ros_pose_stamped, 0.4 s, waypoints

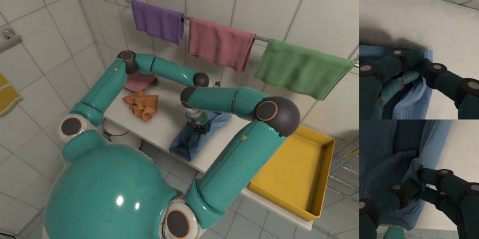R 422 -62 945, 20 -9 -98, 30 -94 15, 0, tips 0 -8 143, 12 7 145, -12 6 145. L 610 -82 904, 35 -42 -84, 5 -89 46, 0, tips 0 4 144, 12 -3 145, -12 -6 147. Base. Camera -22 -296 1667, 48 37 -79, 59 -81 -2
right_pose: {position: {x: 0.4224, y: -0.0619, z: 0.9450}, orientation: {x: 0.981, y: 0.158, z: 0.092, w: 0.061}}
right_gripper: {position: 0.0000}
right_thumb: {thumb_x: 0.0000, thumb_y: -0.0079, thumb_z: 0.1433}
right_index: {index_x: 0.0115, index_y: 0.0067, index_z: 0.1452}
right_middle: {middle_x: -0.0115, middle_y: 0.0065, middle_z: 0.1449}
left_pose: {position: {x: 0.6104, y: -0.0825, z: 0.9042}, orientation: {x: 0.957, y: 0.066, z: 0.165, w: 0.228}}
left_gripper: {position: 0.0000}
left_thumb: {thumb_x: 0.0000, thumb_y: 0.0045, thumb_z: 0.1440}
left_index: {index_x: 0.0115, index_y: -0.0028, index_z: 0.1447}
left_middle: {middle_x: -0.0115, middle_y: -0.0065, middle_z: 0.1467}
base: {forward: 0.0000, left: 0.0000, turn_left: 0.000}

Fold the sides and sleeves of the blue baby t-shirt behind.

right_pose: {position: {x: 0.4234, y: -0.0917, z: 0.9587}, orientation: {x: 0.979, y: 0.183, z: 0.076, w: 0.047}}
right_thumb: {thumb_x: 0.0000, thumb_y: -0.0024, thumb_z: 0.1412}
right_index: {index_x: 0.0115, index_y: 0.0016, index_z: 0.1428}
right_middle: {middle_x: -0.0115, middle_y: 0.0021, middle_z: 0.1431}
left_pose: {position: {x: 0.6108, y: -0.0945, z: 0.9089}, orientation: {x: 0.965, y: 0.059, z: 0.168, w: 0.194}}
left_thumb: {thumb_x: 0.0000, thumb_y: -0.0026, thumb_z: 0.1408}
left_index: {index_x: 0.0115, index_y: 0.0004, index_z: 0.1434}
left_middle: {middle_x: -0.0115, middle_y: 0.0024, middle_z: 0.1427}
